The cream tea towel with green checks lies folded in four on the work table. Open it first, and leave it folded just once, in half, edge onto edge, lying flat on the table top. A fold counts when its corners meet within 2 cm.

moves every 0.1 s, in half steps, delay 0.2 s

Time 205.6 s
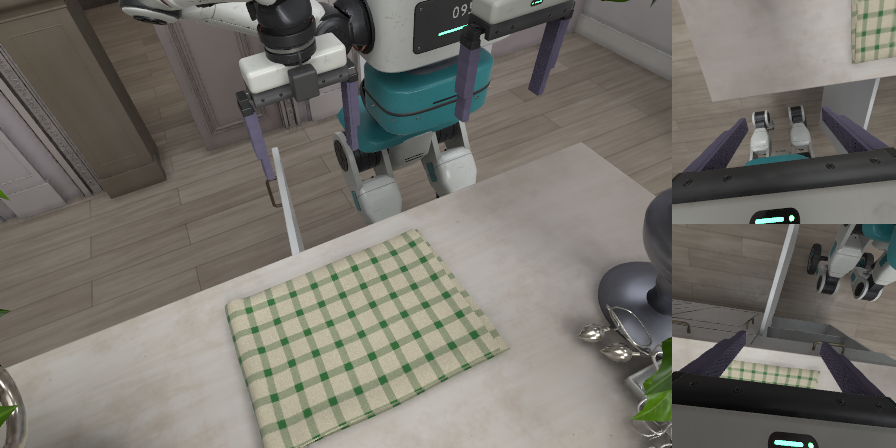C550 R479606373500600500592500539128e422555419 L554601392500600500408500461128e615552431

hold
R502502490500516500500 L499504494496504501500
R504506474500544500500 L498508484488512502500
R506508460500566500500 L498514473484520502500
R507510455500578500500 L495516467479524503500
R508510451500586500500 L493518465475524504500
R508510449500590500500 L495516465475524504500
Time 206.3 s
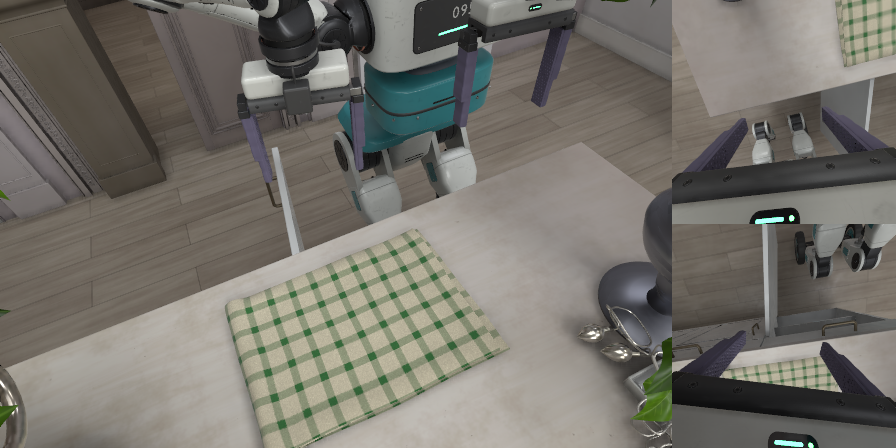C550 R480608365500600500600500494128e427548417 L553603387497599488404494474128e618554431

R508510447498590500500 L496516463477526503500
R508510447498588500500 L494516463475526502500
R508510447498588500500 L493516465475524504500
R506510446498590500495e535492469 L495516467477524505500
R506510446498590500500e524508463 L493516467477526505500
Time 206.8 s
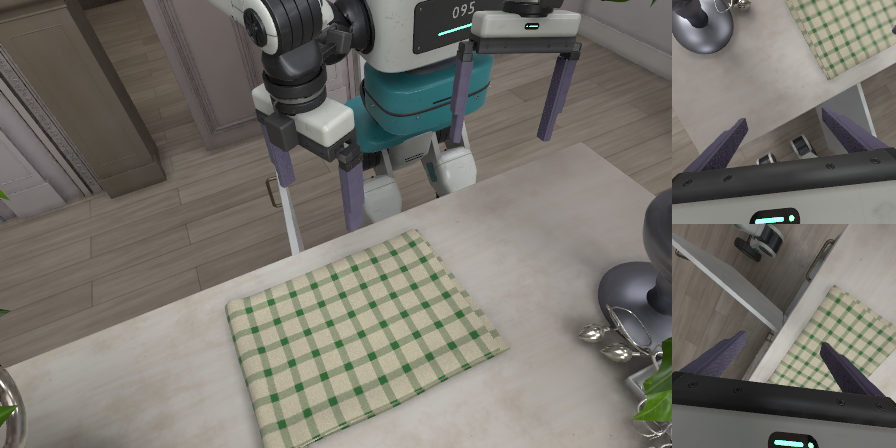C550 R482610350500600501559501419128e440539412 L552608376489594467401488501128e626559431

R506512448498588500491e520516461 L493516465475526504500
R508510449498588500500e520518459 L493516467475524504500
R508510447500590500496e524516461 L493514467477524505500
R508512447498590500500e526518461 L493514467477526503500
R508512447498590500497e526522461 L493514469475526502500
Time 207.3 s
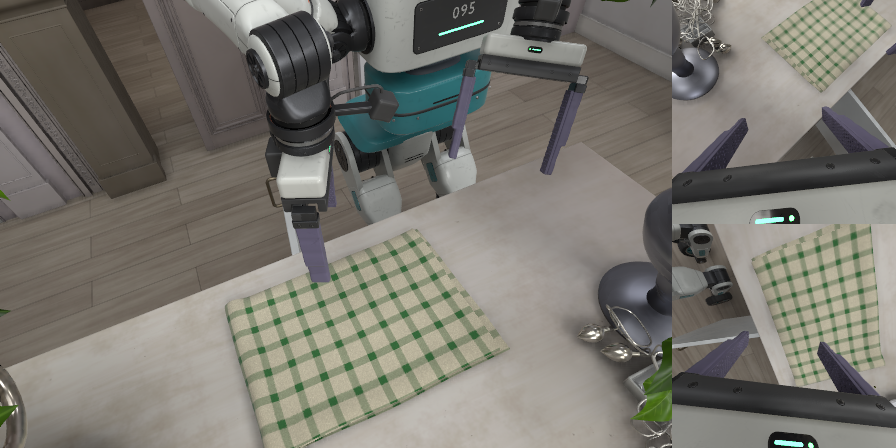C550 R484613335500600501476501403115e447543400 L550612367475583451405488528128e634567432

R508514449498588500500e524526461 L493514469475524504500
R508518449498582500500e526528460 L493514469475524504500
R506532446498568500500 L492514471477524505500
R506548448500550500500 L492512471479524505500
R506554458500530500500 L494510475481520503500
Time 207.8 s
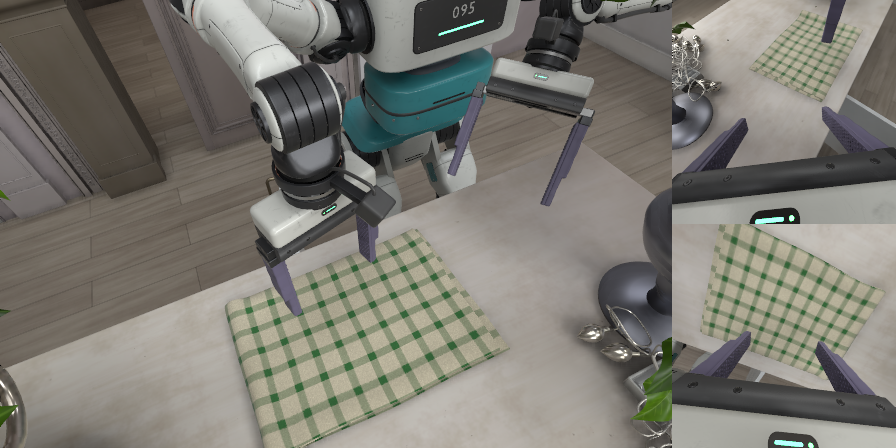C550 R486618322500600500417500444112e454548391 L548616359461571442414494550128e640575433

R505550470498512500497 L495510479484516502500
R501532482498502500497 L496506489490510502500
R501512492498500500497
R502502500498498500497
R500498502 L500498500500500500500
